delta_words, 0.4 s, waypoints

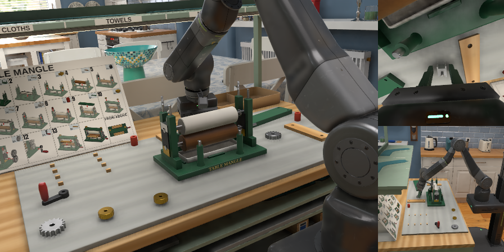R 1 370 1017, -4 98 18, -97 0 -24, 39. Base. Camera 1184, -2 32 95, 100 7 0

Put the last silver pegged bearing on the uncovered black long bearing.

R left 1 down 1 close 8 B500500500
